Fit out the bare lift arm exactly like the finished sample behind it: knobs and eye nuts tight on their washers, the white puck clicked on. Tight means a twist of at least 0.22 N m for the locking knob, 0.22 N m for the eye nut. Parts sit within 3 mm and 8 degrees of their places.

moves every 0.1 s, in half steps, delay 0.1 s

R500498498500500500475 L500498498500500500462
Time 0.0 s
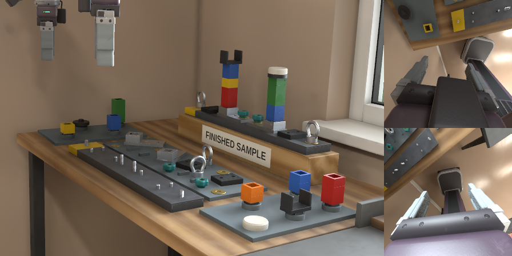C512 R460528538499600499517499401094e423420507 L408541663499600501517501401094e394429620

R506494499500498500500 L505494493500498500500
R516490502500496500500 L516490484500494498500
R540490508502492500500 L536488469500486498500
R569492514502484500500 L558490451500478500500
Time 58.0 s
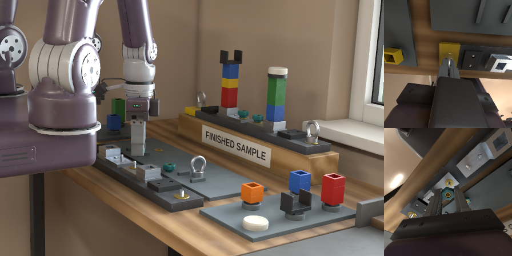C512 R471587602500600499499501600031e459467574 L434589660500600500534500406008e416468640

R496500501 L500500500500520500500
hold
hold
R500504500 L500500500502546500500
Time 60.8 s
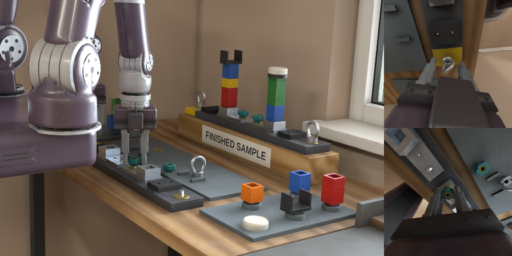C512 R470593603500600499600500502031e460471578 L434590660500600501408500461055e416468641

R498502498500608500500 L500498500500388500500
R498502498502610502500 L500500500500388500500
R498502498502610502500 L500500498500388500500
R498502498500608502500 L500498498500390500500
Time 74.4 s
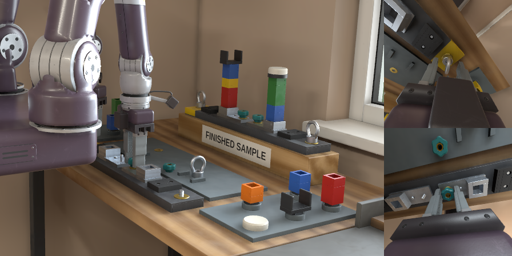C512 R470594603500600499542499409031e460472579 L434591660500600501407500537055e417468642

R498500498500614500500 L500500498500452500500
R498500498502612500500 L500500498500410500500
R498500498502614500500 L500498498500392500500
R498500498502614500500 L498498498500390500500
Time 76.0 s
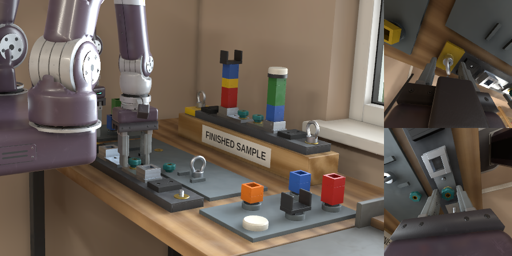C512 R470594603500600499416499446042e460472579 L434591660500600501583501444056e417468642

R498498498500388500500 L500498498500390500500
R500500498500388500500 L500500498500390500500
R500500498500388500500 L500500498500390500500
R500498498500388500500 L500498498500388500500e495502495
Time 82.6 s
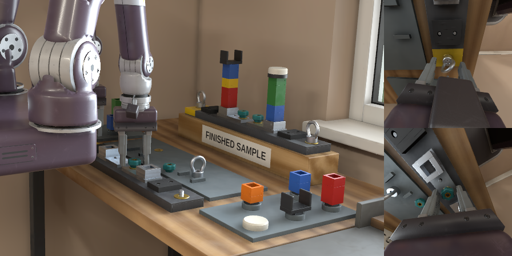C512 R469594603500600499402499481042e460472579 L434591660500600500411500455056e417468642

R500500498502450500500 L500498498500396500500
R500498498500410500500 L500498498500394500500
R500498498500392500500 L500498498500394500500
R500498498500388500500 L500498498500396500500
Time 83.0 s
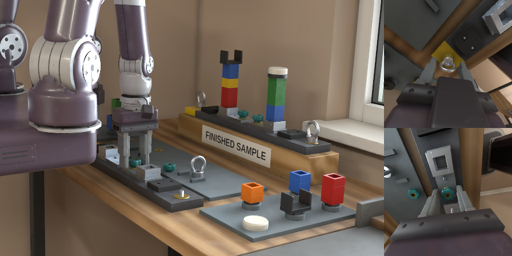C512 R470594603500600499422499438042e460472579 L434591660500600500471500404056e417468642

R500500498500386500500 L500498498500396500500
R498500498500386500500 L500498498500402500460
R498498498500388500500 L500498498500440500460
R500498498500388500500 L500498498500480500461
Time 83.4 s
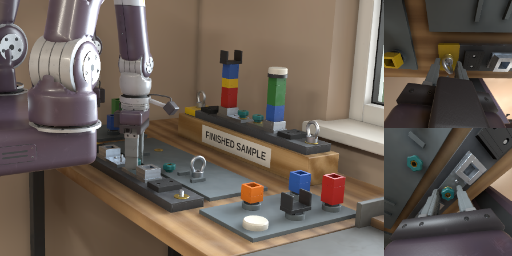C512 R469595603500600499497499400042e460472579 L434591660500600501543500410026e417468642

R500498498500386500500
R500498498500386500500
R500498498500388500500
R500500498500388500500 L500500498500502500500
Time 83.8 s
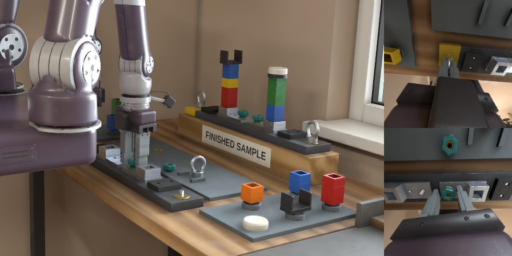C512 R470594603500600499575500433042e460472579 L434591660500600500547500412008e418468642

R500500498500386500500
R500498498500386498500 L500500498500508500500
R500498498500386498500 L498500498500544500500
R500500498500388500500 L498500498500582500500
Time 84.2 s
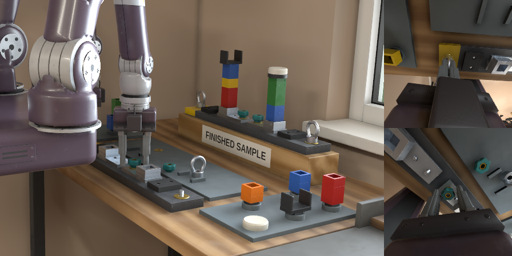C512 R470594603500600499599500515042e460472579 L434591660500600500540500408008e418468642

R500500498500388500500 L498500498500598500500
R498498498500386500500 L498500498502600500500
R498498498500386500500 L498500498502602500500
R500498498500388500500 L498500498500602500500
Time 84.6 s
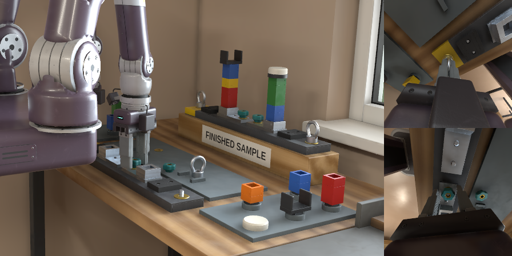C512 R469594603500600499552501585042e460472579 L434591660500600501467501406008e417468642

R500498498500388498500 L498500498500602500500
R498498498502388498500 L498500498500594500500
R498498498500386500500 L498500500500560500500
R500498500500394500493
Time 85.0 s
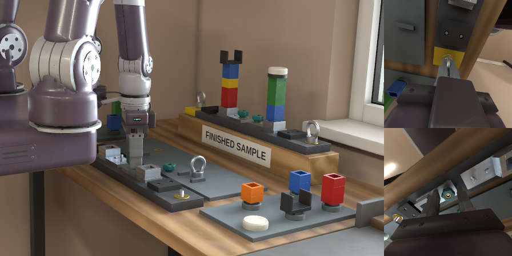C512 R469594603500600499469501595042e460472579 L434591660500600500414500448009e418468642

R500500500500436500500 L500500498502508500500
R500500498500480500465
hold
hold
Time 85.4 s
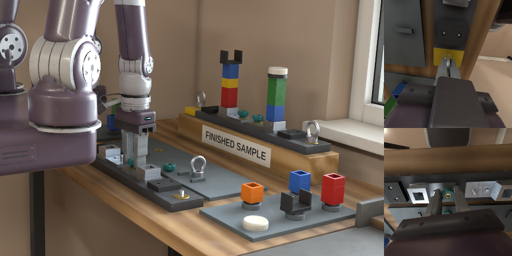C512 R470595603500600499434501575031e460472579 L434591660500600500412500452010e418468642

hold
R500498498502510500500
R500498498502550500500
R500498498500582500500
R500498498500560500500
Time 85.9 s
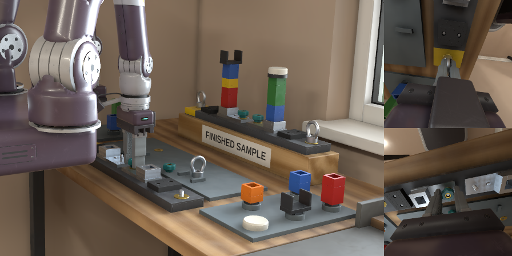C512 R470595603500600499456501590031e460472579 L434591660500600500412500452010e418468642

hold
R500498498500504500500
hold
hold
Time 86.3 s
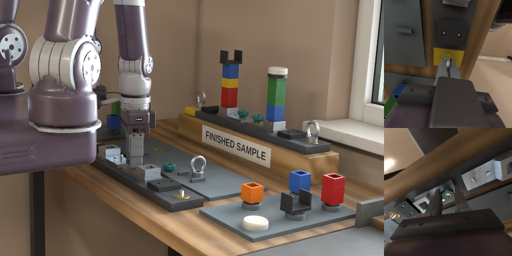C512 R470595603500600499473501596031e460472579 L434591660500600500412500452010e418468642

R500498498500548500500 L500500498500504500515
R500498498500596500500 L500500498500504500514
R500498498502612500500
R500498498502614500500
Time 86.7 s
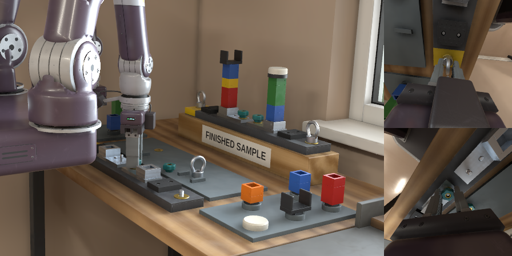C512 R470595603500600499520501598031e460472579 L434591660500600500412500453024e418468642

R500498498502614502500
R500498498502614502500 L500494498
R500498498500614500500 L500482498
R500498498500614500500 L500468498
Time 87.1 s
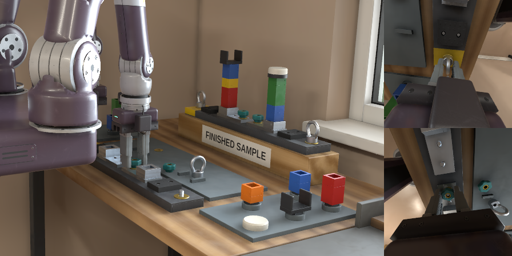C512 R470595603500600500588500547031e460472579 L434591660500600500412500453024e418468642

R500498498500614500500 L507456495500492500500
R498498498500614500500 L521454491500480500516
R498498498500616500500 L546468485500458500500
R498498498500614500500e503496506 L568484482500438500500e512498488
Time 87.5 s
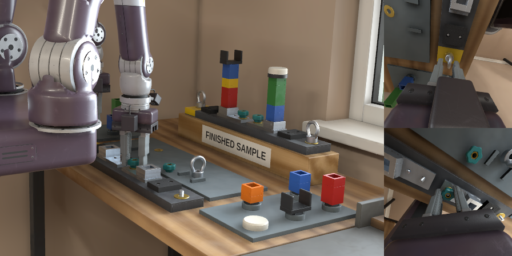C512 R470595603500600499592500462031e460472579 L437582659500600501418501443039e414463636

R498498498500614500500e501496504 L580494482500430500500e537512491
R498498498500614500500 L583496488500428500500
R498498498500614500500 L584498496500428498500
R498498498500614500500 L583500504499426496500
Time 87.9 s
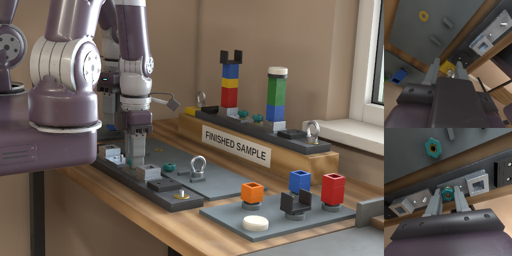C512 R470595603500600499530499405031e460472579 L455580656499600502458501409040e422465634

R498498498500614500500 L583500514500426498500
R498498498500614500500 L580502523500428498500
R498498498500614500500 L572516526500432498500
R498498498500606500500 L562536525500438498500
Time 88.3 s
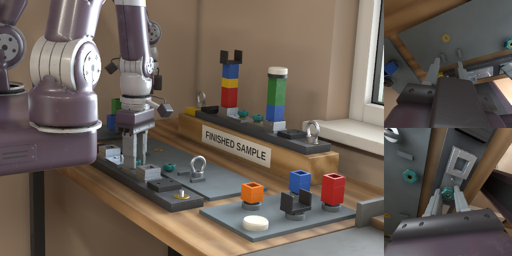C512 R470595603500600499445499416031e460472579 L473581660499600501512501401040e432470636

R498498498500566500500 L543554520500458498500
R498498498500522500515 L524562511502478498500
R498498498500504500511 L508550503502490498500
R498498498500500500500 L502534500
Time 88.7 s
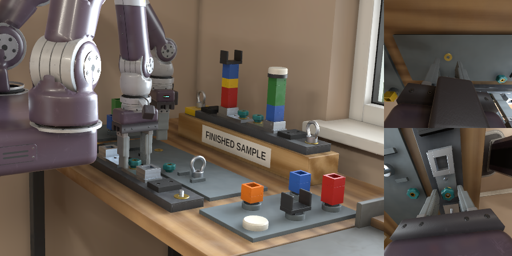C512 R470595603500600499417499445046e460472579 L481593664499600501538501408040e442481641

L500518498
R500500500500490500500
R500500500500454500500
R500498498500414500500
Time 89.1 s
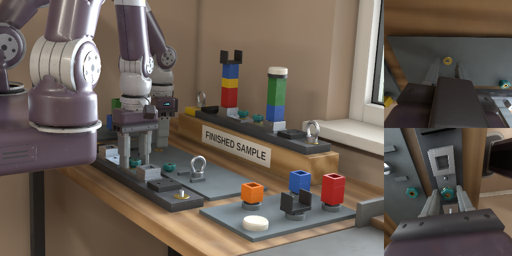C512 R470595603500600499421499438042e460472579 L482596664500600501539501408040e444484642

R500498498500394500500
R500498498500392500500
R498498498500392500500
R498498498500392500500
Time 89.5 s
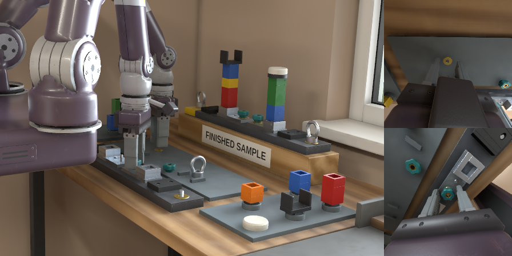C512 R470595603500600499489499401042e460472579 L482596664500600501539501408040e444484642

R500500498500392500500
R500500498500390500500
R500498498500392500500
R498498498500400500493
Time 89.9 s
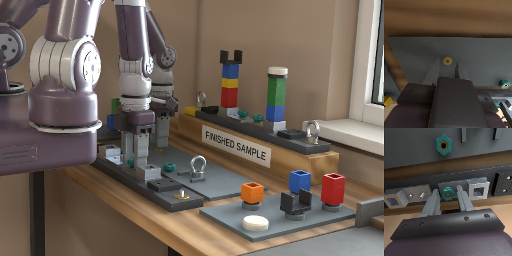C512 R470595603500600499567499426042e460472579 L482596664500600501539501408040e444484642

R498498498500438500500
R500498498500480500464
hold
hold
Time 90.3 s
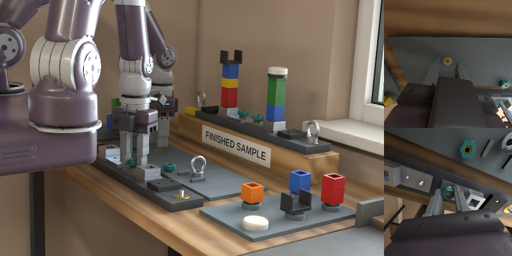C512 R469595603500600499590500456031e460472579 L482596664500600501539501408040e444484642

hold
R500498500500506500500
R500498500500528500500
R500498500500552500500
R500498500502562500500
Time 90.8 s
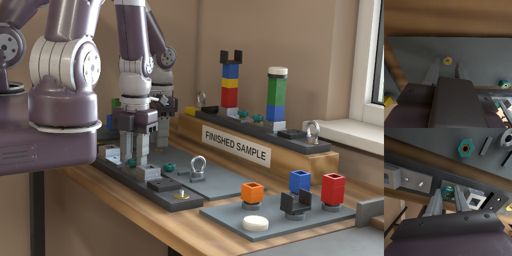C512 R469595603500600499585500448031e460472579 L482596664500600501539501408040e444484642

R500498498502564500500
R497498496500564500500
R498498498500560500500
R498498498500538500500
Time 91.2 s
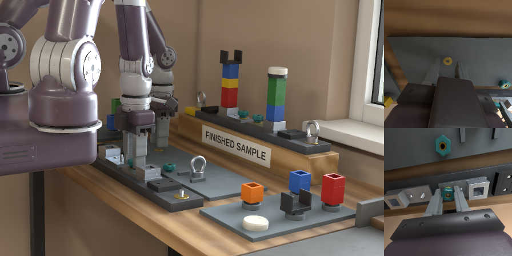C512 R470595603500600499552500414031e460472579 L482596664500600501539501408040e444484642

R498498498500514500500
hold
hold
R500498498500502500514e499506490 L498504500500500500489
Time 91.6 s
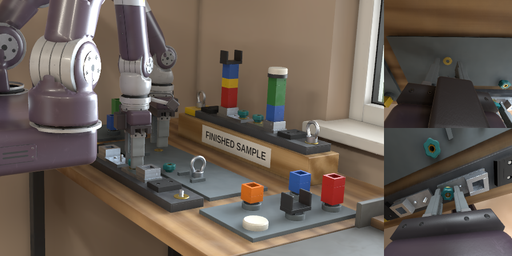C512 R470595603500600499538499407030e460472579 L482596664500600501539501408040e444484642

R500498498500502500512 L498512500
L498510498
L500508498
L500510498
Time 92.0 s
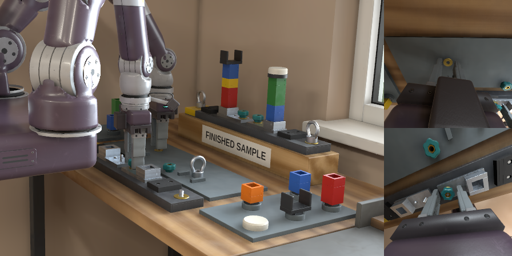C512 R470594603500600499537499407042e460473578 L481598664500600501539501408029e444486642

L500506498
L500502498
L498500498500500498497
L498500498500500498507
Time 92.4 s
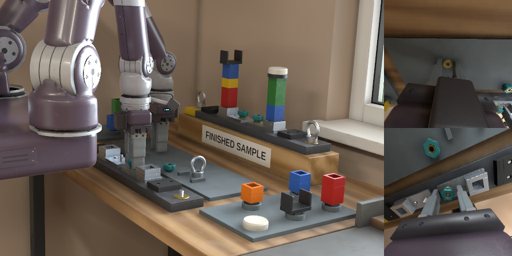C512 R470595603500600499537499407042e460473578 L482600664500600501539501408029e444487642

L500498500500498500505
L500498500
L500498498500500500497
hold
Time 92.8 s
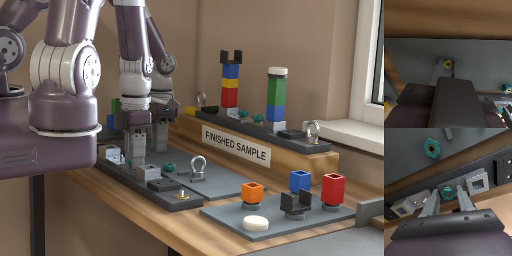C512 R470595603500600499537499407042e460473578 L482600664500600501540501408023e444488643

L498498498500500500491
hold
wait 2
L500496498
L500486498
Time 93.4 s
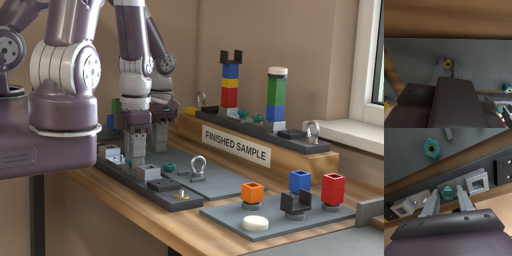C512 R470595603500600499537499407042e460473578 L481600664500600500539500408021e444487643

L500476498
L498468498
L498466498
L500478498
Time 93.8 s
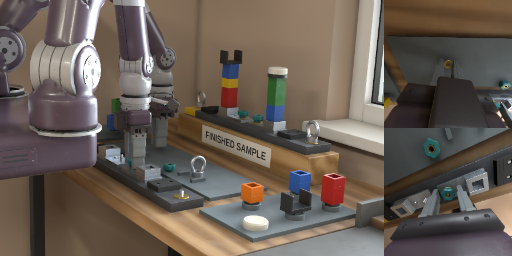C512 R470595603500600499537499407042e460473578 L482596664500600501539500408021e443484642

hold
hold
hold
R498486498 L495486493502504500500
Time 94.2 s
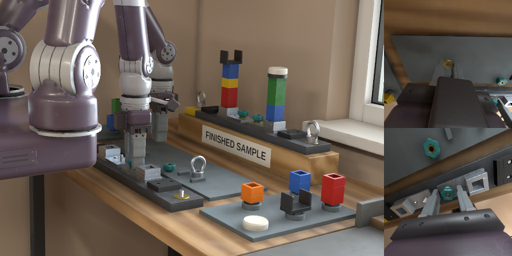C512 R470595603500600499537499407042e460473578 L482593664500600501539500408021e442483641

R502472500 L491476483502506500500
R520458499500498500500 L482472462500512500500
R544450500500496500486 L473476439498520500500
R573460504500494500500 L467482422500524500500
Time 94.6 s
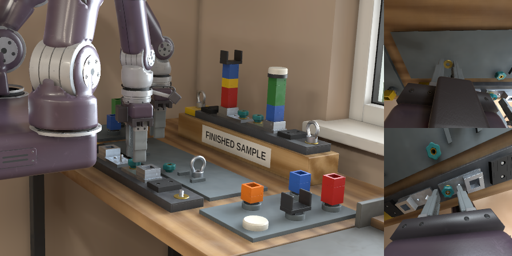C512 R472589603500600499537499407042e460469574 L480589660500600501534501406021e439479638

R596478506500492500500 L463490408500528502500
R602492506498492500500 L460496405498530502500
R596498504498492498500 L458498405498530502500
R579502505500494498500 L459500409498530500500
